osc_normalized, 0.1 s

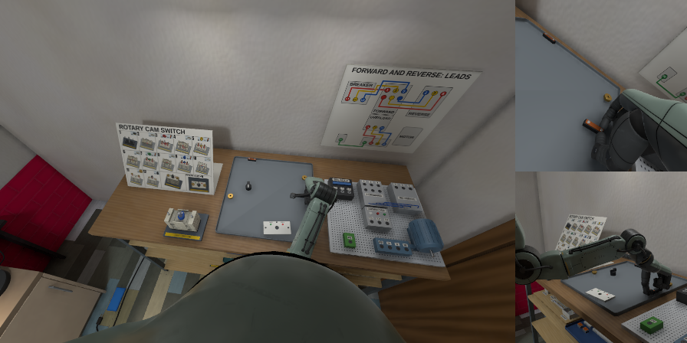R 640 -104 -10, 0 0 -100, 100 2 0, 0, tips 23 43 128, 24 69 131, 8 53 78, -13 50 69. Base. Camera 103 15 833, 60 13 -79, 21 -98 0

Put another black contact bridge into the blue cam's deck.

[0.005, 0.001, 0.025, 0.000, 0.000, 0.000, 0.99, 0.000, 0.000, 0.000, 0.000, 0.000, 0.000, 0.000, 0.000, 0.000, 0.000, 0.000, 0.000, 0.000, 0.000, 0.000]
